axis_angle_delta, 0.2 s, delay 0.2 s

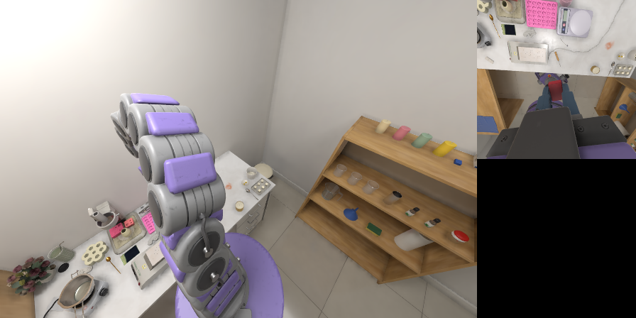R 305 -350 568, -1 1 -100, -50 -87 0, 24. Base. Head -89 46. Camera -25 48 1130, 1 -69 -72, -100 -2 0

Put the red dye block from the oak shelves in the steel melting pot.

position: 0.0 0.1 0.0; rotation: -0.24 -0.97 -0.01 0.1; gripper: 0.0
base: 8.7 6.4 12.0
